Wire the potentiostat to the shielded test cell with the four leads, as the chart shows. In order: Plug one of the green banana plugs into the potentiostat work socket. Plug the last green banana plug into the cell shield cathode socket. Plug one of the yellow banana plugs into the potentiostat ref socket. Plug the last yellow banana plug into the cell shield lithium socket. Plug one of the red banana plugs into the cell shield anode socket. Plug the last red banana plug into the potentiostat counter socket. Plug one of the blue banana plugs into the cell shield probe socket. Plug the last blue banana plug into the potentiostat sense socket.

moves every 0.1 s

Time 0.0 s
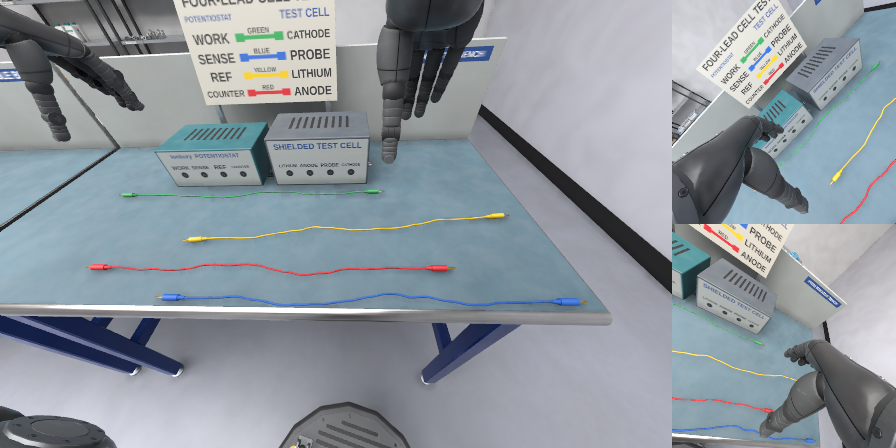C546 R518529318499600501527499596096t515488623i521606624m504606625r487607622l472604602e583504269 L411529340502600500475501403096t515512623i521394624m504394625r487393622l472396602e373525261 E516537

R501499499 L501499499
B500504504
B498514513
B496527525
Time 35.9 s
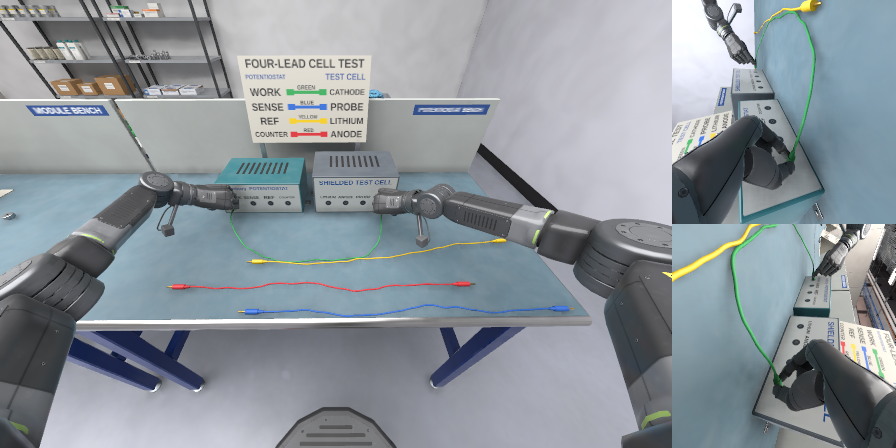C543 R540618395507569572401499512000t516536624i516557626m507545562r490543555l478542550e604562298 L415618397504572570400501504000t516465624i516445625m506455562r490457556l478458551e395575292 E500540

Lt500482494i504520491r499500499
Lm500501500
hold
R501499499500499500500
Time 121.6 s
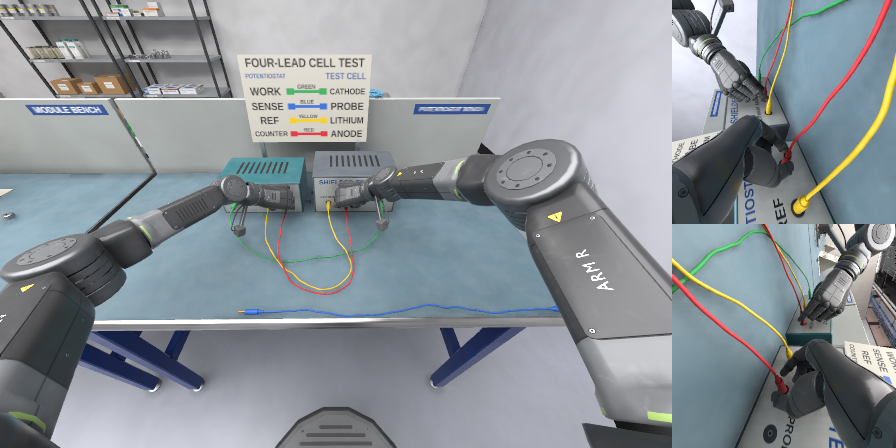C543 R510618399499578562400499501014t515527624i515568626m506544574r490540566l478539559e568541311 L460619398500573568400501498000t514463624i519443626m507455563r490457556l478458551e403571298 E500540

Lt505493498i499508497
hold
hold
Lt501496499i500504499
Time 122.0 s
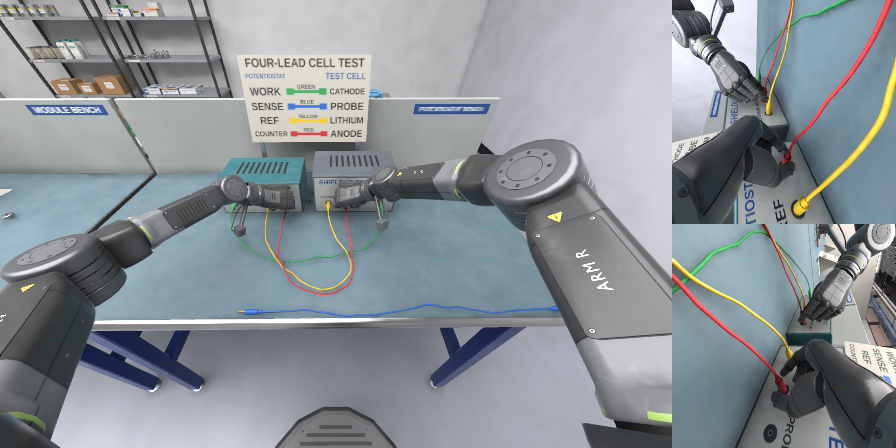C543 R510618399499578562400499501014t515527624i515568626m506544574r490540566l478539559e568541311 L460619398500573568400501498002t516465625i516441626m507455563r490457556l478458551e403571298 E500540

Lt499500500i500501500
Lt499501500i500499500
Lt499501500i500499500
Lt499502500i500498500
Lt500503500i500498500
Lt500508499i499492499m500501504r500502503l500501503
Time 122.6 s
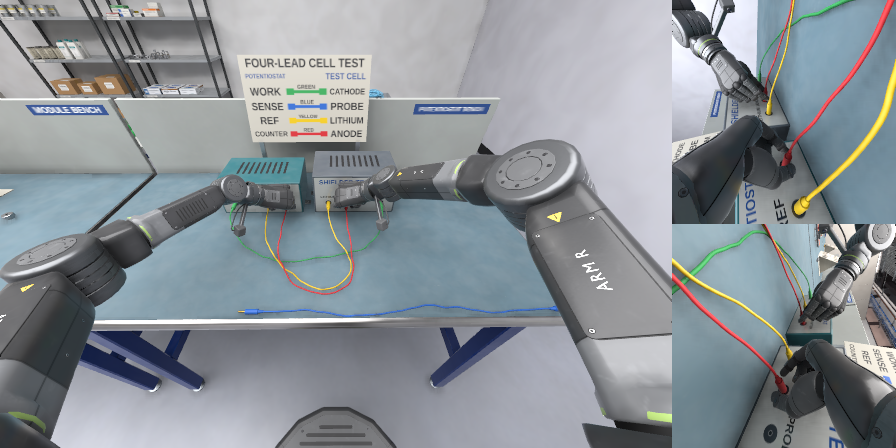C543 R510618399499578562400499501014t515527624i515568626m506544574r490540566l478539559e568542312 L460619398500573568400501498006t515468625i516439626m507455563r490457556l478458551e403571298 E500540

Lt500506499i499493499r500501503
Lt500504500m500502505r500502507l501502506
Lm500500506r500501505l500501504
Lr500500504l500500503
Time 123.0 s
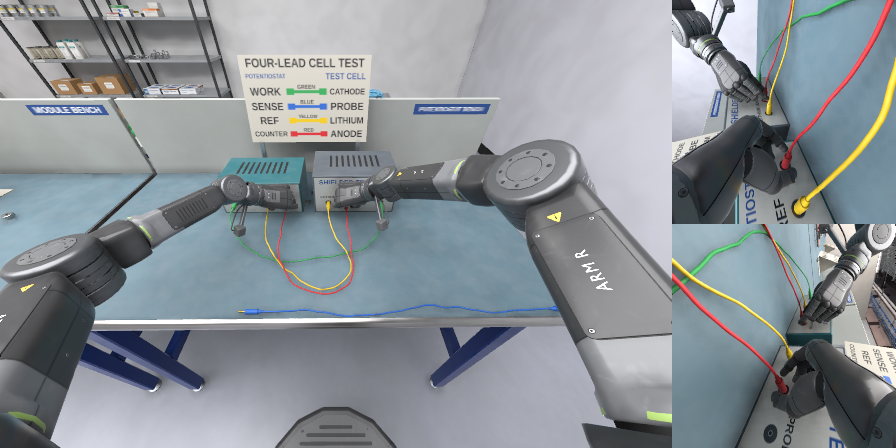C543 R510618399499578562400499501014t515527624i515568626m506544574r490540566l478539559e568542312 L460619398500573568400501498014t515474624i515432625m507457570r490459563l478460557e403571298 E500540

Lm500499504r500500502l500500502
Lr500500502
Lm500500502
Lr500501501l501500501
R501496498 L501497498
R501484494 L501487494
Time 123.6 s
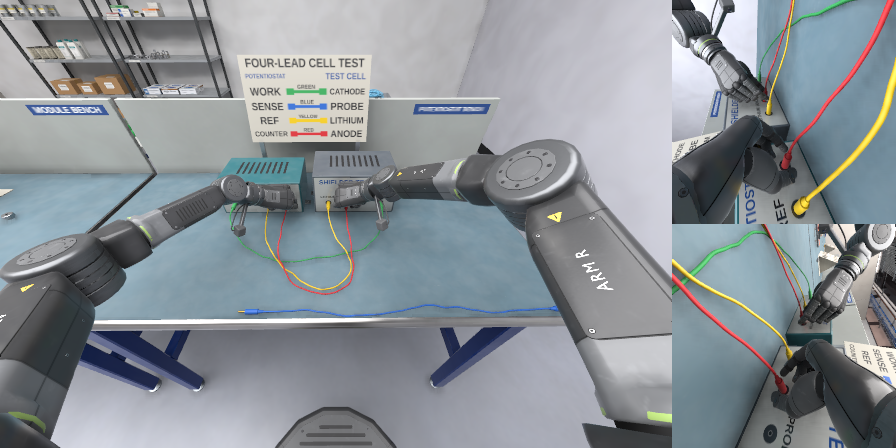C543 R510618399499578562400499501014t515527624i515568626m506544574r490540566l478539559e568541311 L460619398500573568400501498015t515474625i515432625m507457574r490460566l479460559e403571298 E500540

R502472489500501500500e511479494 L500476491l500501501
R504475485501505500500e511475492 L500477488500497500500
R506486482501509500500 L502485485500493500500
R511495482501511499500 L502492484500491500500e488479494
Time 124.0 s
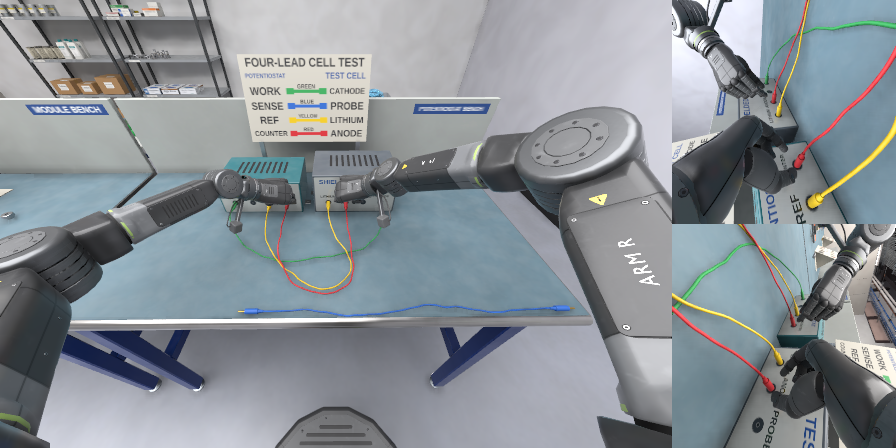C543 R511609393504578563400499507014t515527624i515568626m506544574r490540566l478539559e572530308 L460611393496573568400501493015t515474625i515432625m507457574r490460566l479461560e398564296 E500540

R516496483501511499500 L500492483500490500500
R522497482501511500500 L500494482500489500500
R527496482501512500500e517485490 L500495480500488500500
R532496481501512499500 L499496478500488500500
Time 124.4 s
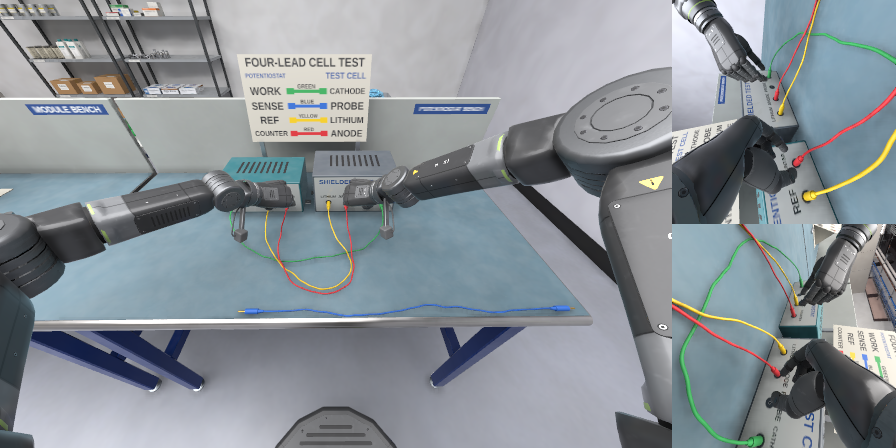C543 R520608386514576563403499524014t515527624i515568626m506544574r490540566l478539559e577522304 L459609386486573567402501478014t515474625i515432625m507457574r490460566l479461560e393556293 E500540

R535496480501511499500e526491488 L498495478500488500500
R537496479501511499500e534497486 L497496478500488500500
R539496479501512499500e540503484 L496496477501488500500
R541497480501512499500e543510483 L496497476501488500500
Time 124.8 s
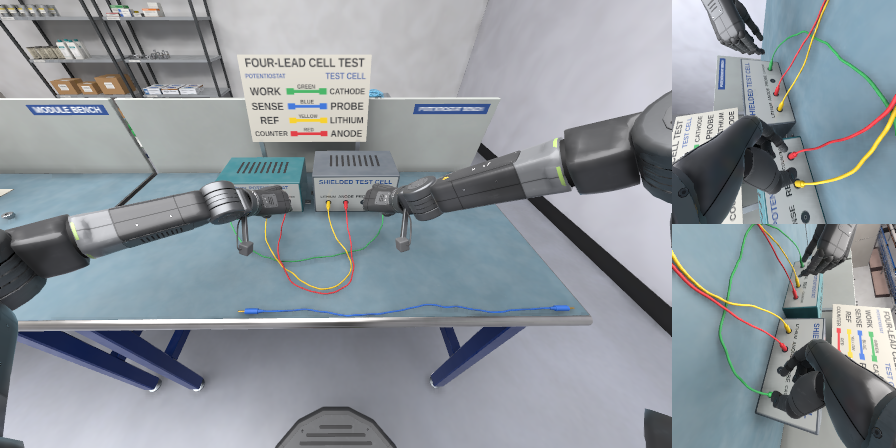C543 R536606378526575561408499540014t515527624i515568626m506544574r490540566l478539559e591521298 L457608377474573564408501462014t515474625i515432625m507457574r490460566l479461560e388559289 E500540

R542497480501511499500e544515481 L496496476500489500500
R542498480501511499500e546521478 L497497476500489500500
R541499479501512499500e544525476 L497498476500488501500
R540500479501512499500e540529475 L498498476500488501500
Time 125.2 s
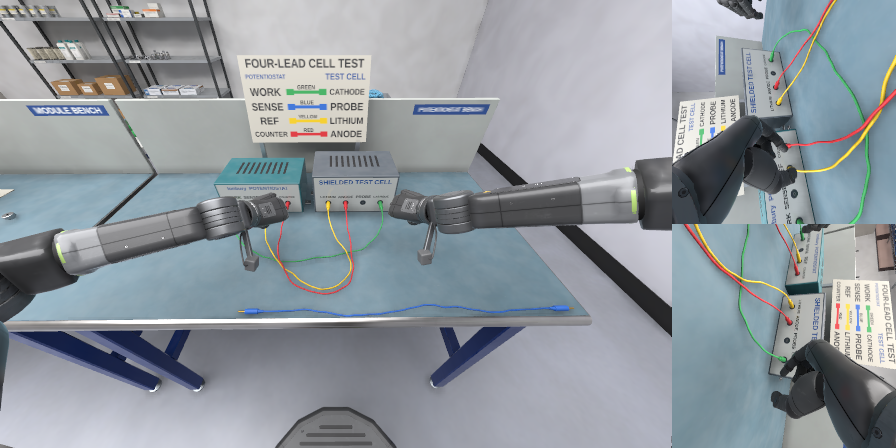C543 R553606370537574557416500555014t515527624i515568626m506544574r490540566l478539559e610529289 L455607367464572559415501447014t515474625i515432625m507457574r490460566l479461560e386561286 E500540

R539500479502511499500e538531472 L498498476500488500500
R537498480502511499500e531528473 L498498477501489500500
R534498480501512499500e526524474 L499499478501489501500
R532498480501512499500e520516476 L499499478500488501500
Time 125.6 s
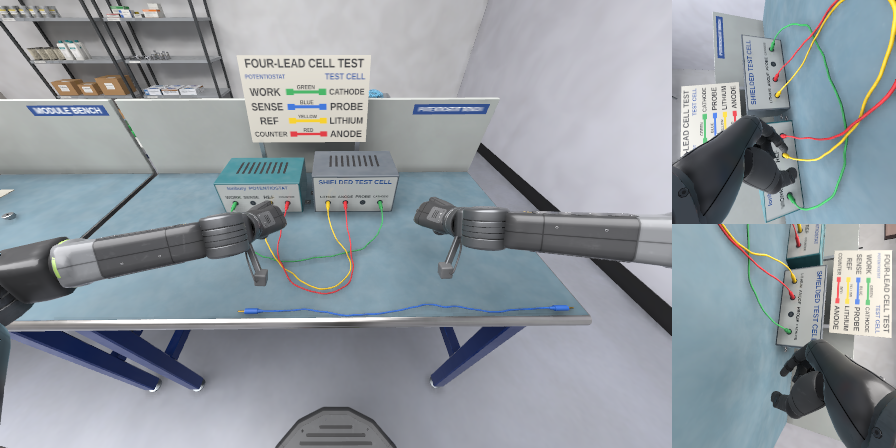C543 R569606361546572551427499568014t515527624i515568626m506544574r490540566l478539559e624541278 L454606358455572553425502434014t515474625i515432625m507457574r490460566l479461560e386563286 E500540

R531500480500511500500e516510477 L500499478500488500500
R530501480500511500500e515509477 L500500478500488500500
R530502481500511500500e514512477 L500501479500489500500
R529503480500511499500e513512476 L501503480500489500500
